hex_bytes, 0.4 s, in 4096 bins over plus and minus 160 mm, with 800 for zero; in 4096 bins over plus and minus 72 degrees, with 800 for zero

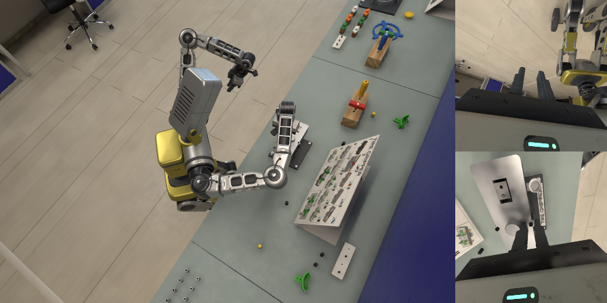R 114 1195 708, 0 100 0, -87 0 49, 15. L -147 1172 1007, -52 85 2, -4 0 -100, 26. Base. Camera 1316, -12 88 47, 99 13 0

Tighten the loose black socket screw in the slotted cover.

7FE7FF81C800800800DD3800800800800800800C42800800800
